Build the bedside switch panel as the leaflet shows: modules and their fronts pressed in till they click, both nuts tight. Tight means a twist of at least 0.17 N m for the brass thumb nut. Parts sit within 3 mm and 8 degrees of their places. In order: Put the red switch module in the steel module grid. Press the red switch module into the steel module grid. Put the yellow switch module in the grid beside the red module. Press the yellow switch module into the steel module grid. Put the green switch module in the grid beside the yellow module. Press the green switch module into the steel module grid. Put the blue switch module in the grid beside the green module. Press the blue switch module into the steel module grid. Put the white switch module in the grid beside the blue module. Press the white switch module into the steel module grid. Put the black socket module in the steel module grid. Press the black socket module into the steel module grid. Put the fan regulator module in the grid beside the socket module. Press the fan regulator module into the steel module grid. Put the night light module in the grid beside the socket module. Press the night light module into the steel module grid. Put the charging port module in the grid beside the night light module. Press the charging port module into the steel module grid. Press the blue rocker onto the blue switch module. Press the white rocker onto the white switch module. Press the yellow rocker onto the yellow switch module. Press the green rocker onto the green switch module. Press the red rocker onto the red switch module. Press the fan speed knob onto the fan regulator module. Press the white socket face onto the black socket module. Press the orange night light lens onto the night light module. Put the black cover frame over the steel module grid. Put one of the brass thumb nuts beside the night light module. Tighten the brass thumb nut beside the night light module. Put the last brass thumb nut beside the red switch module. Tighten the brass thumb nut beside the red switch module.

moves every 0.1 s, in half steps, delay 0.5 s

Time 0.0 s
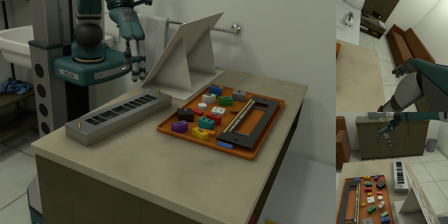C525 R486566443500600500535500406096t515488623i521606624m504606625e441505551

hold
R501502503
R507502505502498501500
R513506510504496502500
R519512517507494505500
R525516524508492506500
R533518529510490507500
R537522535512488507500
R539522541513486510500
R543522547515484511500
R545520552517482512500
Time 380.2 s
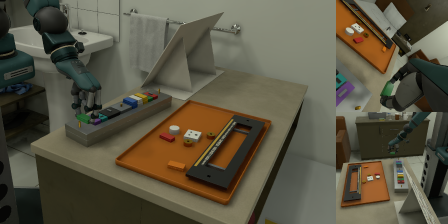C525 R459596438494599491581499442021t515523624i515572625m507545563e390483501

B564500501
B558500501
B551500501
B542500500
B532500500
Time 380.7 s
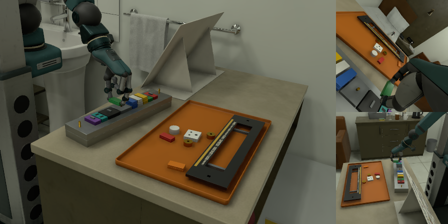C525 R475596468494599491581499442021t515523624i515572625m507545563e405483530

B521500500
B510500500
hold
hold
hold
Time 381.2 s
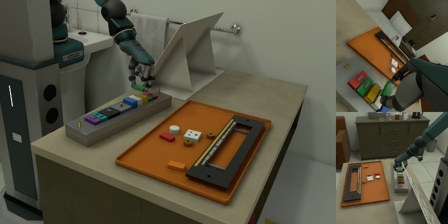C525 R488596494494599491582499442021t515523624i515572625m507545563e419483556

hold
R501506503
R500514504
R503524508503502499500
R504528510
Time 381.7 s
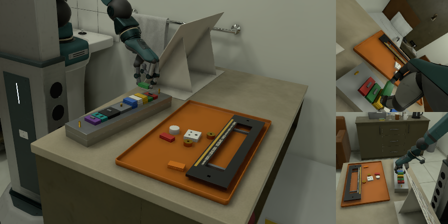C525 R491596499494599491582499442021t515523624i515572625m507545563e422483561

R505526509
R503520508501500498500
hold
hold
hold
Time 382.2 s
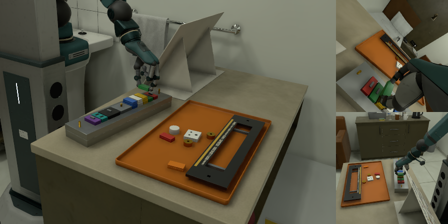C525 R491599500495600492581499442021t515523624i515572625m507545563e423483560

hold
hold
hold
R500500500503502499500
R498500499503504499500
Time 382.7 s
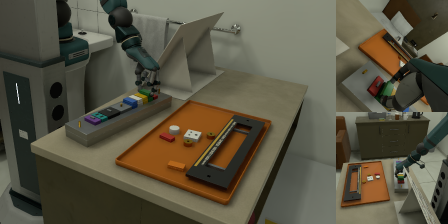C525 R492603502496600492581499441021t515523624i515572625m507545563e425485559

R498502499
R499504502
R499506502
R500504500
hold
R498502499
hold
R500502500
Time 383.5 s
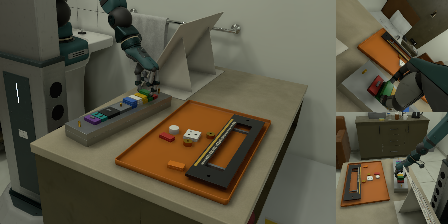C525 R492603502496600494580499440021t515523624i515572625m507545563e425485559

R502504501
R503504499
R501504498
R500502500
R500502500
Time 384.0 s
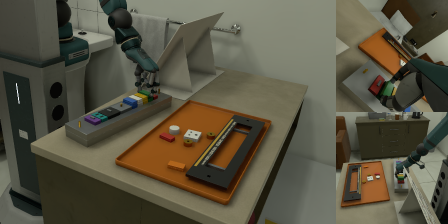C525 R492604502496600494580499440021t515523624i515572625m507545563e426485558

R500504500
hold
R499504502
R499506502
hold
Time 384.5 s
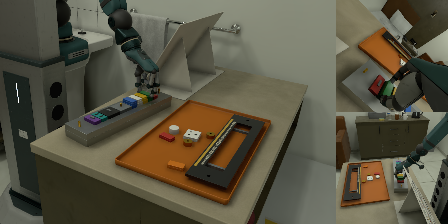C525 R492605502496600494580499440021t515523624i515572625m507545563e426485558

R500500500
hold
hold
hold
hold
hold
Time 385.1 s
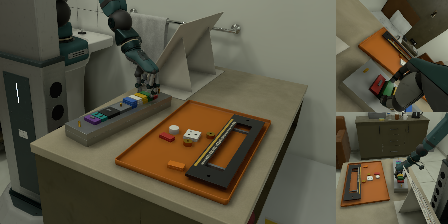C525 R492605502496600493580499440021t515523624i515572625m507545563e426486558

Rt500514497i502485497
Rt500502500i500497500
Rt500498500i500502500
Rt500497500i500504500
Rt500493500i500506500m500500502
R500500500t500493500i500506500m500499506
Rt500495500i500503500m500498507
Rt501499500i501500500m500499507
R500494500m500500505
R499480502
R499466502m500501502
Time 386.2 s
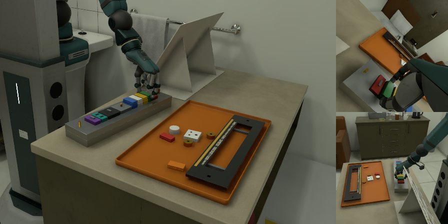C525 R492605502496600494580499440027t515518624i514577625m507545563e426486558

R501462503
R502468501
hold
R501496498
hold
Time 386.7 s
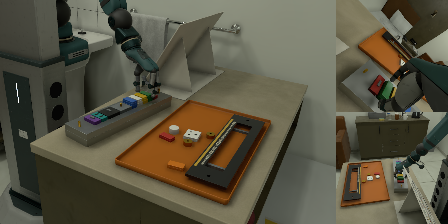C525 R492604502496600494580499440032t515514624i515579625m507543573e425485559

R500500500
B498500500
B488500500
B473500500
B459500500
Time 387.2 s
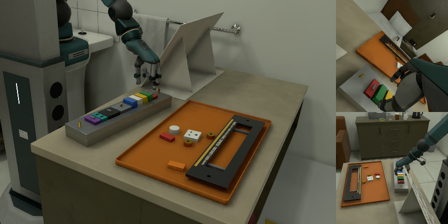C525 R492597502496600494580499440032t515514624i515579625m507544574e422483562

B449500500
B443500500
B443500500
B448500500
B458500500
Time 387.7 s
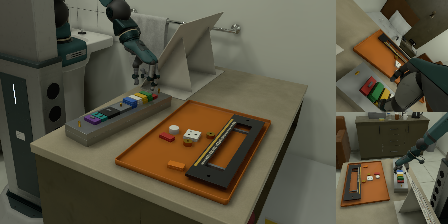C525 R491597500496600493580499440032t515514624i515579625m507544574e420483557

B471500500
B487500500
hold
hold
hold
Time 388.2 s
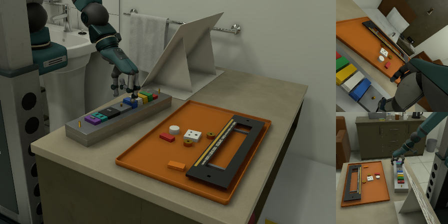C525 R476597472496600494580499440032t515514624i515579625m507544574e407483532

hold
hold
hold
hold
R505500498
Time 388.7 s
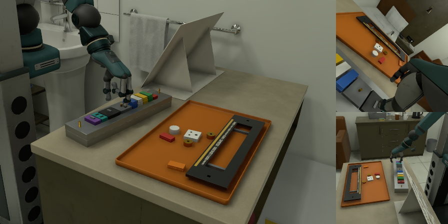C525 R473597466496600494580499440032t515514624i515579625m507544574e403483525

R513500495
R524502490503500499500
R536502487
R549500482503500497500
R558500477503502497500
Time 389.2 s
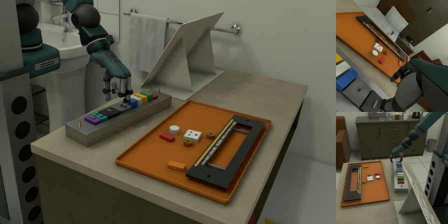C525 R473597466496600494580499440032t515514624i515579625m507544574e403483525

R565502475503502497500
R570504478503500497500
R573510477503500497500
R570518478
R565524480502500496500
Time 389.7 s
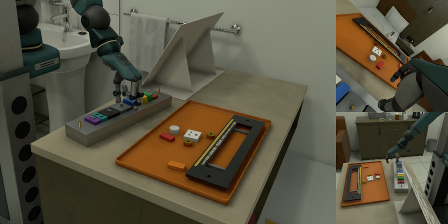C525 R482598462497600496580500440032t515514624i515579625m507544574e408485522

R556528485502500496500
R546530489
R537528490
R525518493501500498500
R514510497
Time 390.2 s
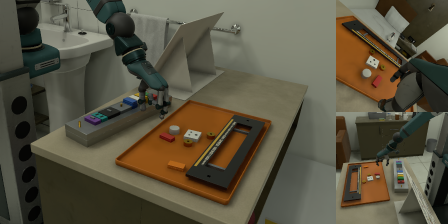C525 R501601456498600499580501439032t515514624i515579625m507544574e419494515

R506504501
R502502501499500497500
R500500500
hold
hold
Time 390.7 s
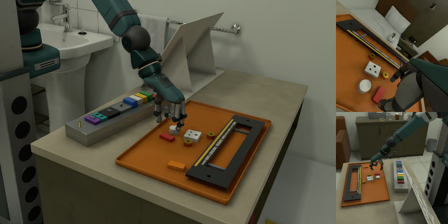C525 R511607453499600501579501439032t515514624i515579625m507544574e428503511

hold
R499502502
R497506501
R497510501
R497512501
R497512501499498502500
R497512501
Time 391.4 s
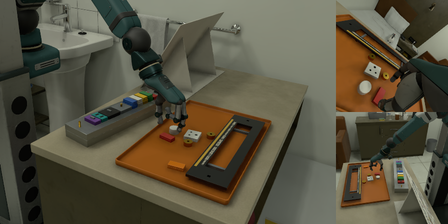C525 R511608453501600500579500439032t515514624i515579625m507544574e428503510

R497512501
R499512502
R499512502
R500512500
R500512500
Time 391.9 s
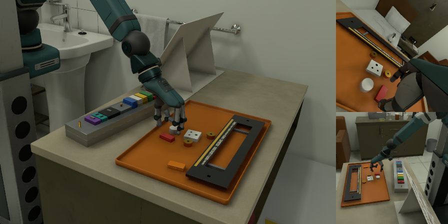C525 R511610453500600500580500440032t515514624i515579625m507544574e429504510

R500510500
R498508499
R498508499
R499508502
R499506502
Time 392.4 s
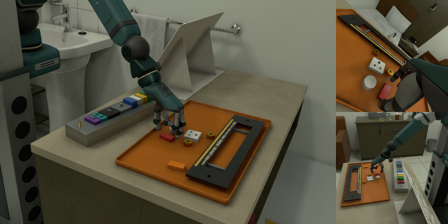C525 R510614454500600500580500440032t515514624i515579625m507544574e430505509

R499504502
R500504500
R500504500
hold
R499502502
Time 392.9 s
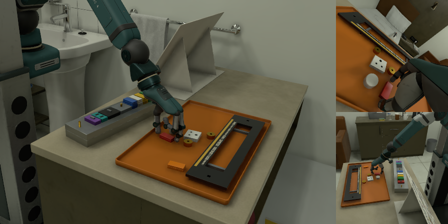C525 R510616454500600500580500440032t515514624i515579625m507544574e431507509

R500504500
R500506500
R500500500
hold
hold
hold
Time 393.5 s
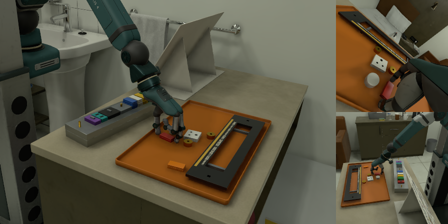C525 R510617454500600500580500440032t515514624i515579625m507544574e431507509

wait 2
Rt500505500i500495500
hold
R502500501i500495500
Rt500504500i500495500
R500500500i500495500
Rt499500500i500498500
Rt500507499i501492499m500500499
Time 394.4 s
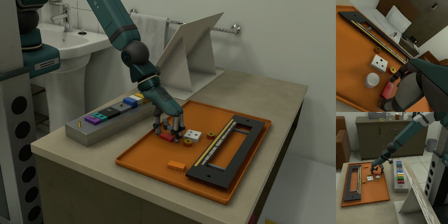C525 R510617454500600500580500440029t516517624i515577625m507544574e431507509

Rt501516497i502484496m500500497
Rt502524494i503477493
Rm500500497
Rt502524494i503477494m500500497
Rm500500497
Rm500500497
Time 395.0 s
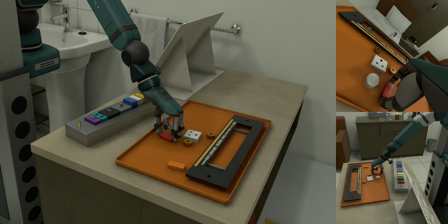C525 R510616454500600500580500440024t515520624i515573626m507544574e431507509

hold
Rm500500497
hold
Rm500500497
hold
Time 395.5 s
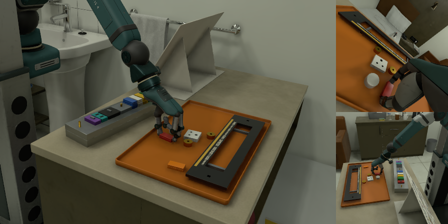C525 R510616454500600500580500440022t515521624i516571626m507544568e431507508

hold
R500494500t503524494m500501499
R498484499
R499468497
R498454499
R490442502
